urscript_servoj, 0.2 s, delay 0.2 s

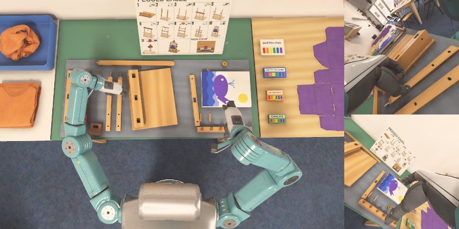R joints 156 37 -67 91 93 -115 55, 532 -196 298, 0 0 -100, 100 0 0, 96, tips 15 -12 123, 21 106 124, 4 106 125. L joints 121 36 -66 50 112 -100 -65, 683 264 61, 0 0 -100, -4 100 0, 30, tips 15 -24 124, 24 -70 125, 6 -70 125. Torso joints 30. Base. Camera 400 1 1154, 18 0 -98, 4 -100 0
servoj([2.7242, 0.6445, -1.1625, 1.5832, 1.6231, -2.0104, 0.9586]) # right
rq_move(0) # right
set_thumb([0.015, -0.012, 0.123]) # right
set_index([0.021, 0.106, 0.124]) # right
set_middle([0.004, 0.106, 0.125]) # right
servoj([2.1074, 0.6259, -1.1526, 0.8686, 1.9491, -1.7456, -1.1405]) # left
rq_move(175) # left
set_thumb([0.015, -0.024, 0.124]) # left
set_index([0.024, -0.070, 0.125]) # left
set_middle([0.006, -0.070, 0.125]) # left
set_torso([0.030])
set_base([0.000, 0.000, 0.0000])

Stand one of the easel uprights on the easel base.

servoj([2.0858, 0.6320, -1.1515, 0.8793, 1.9427, -1.7323, -1.1509]) # left
set_thumb([0.015, -0.025, 0.124]) # left
